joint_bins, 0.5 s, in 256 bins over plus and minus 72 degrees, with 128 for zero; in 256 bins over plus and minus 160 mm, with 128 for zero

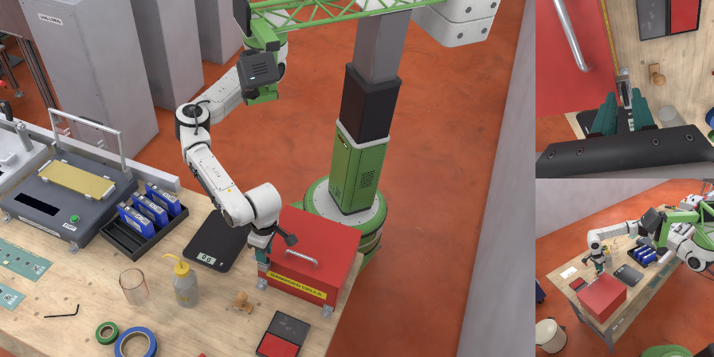R joints -32 93 -96 71 -85 85 -33, 527 540 187, 0 0 -100, 70 71 0, 24. Torso joints 523. Camera 766 1249 1271, -23 -65 -72, -94 34 0

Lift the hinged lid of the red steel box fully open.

128 129 128 128 129 129 128 65 163
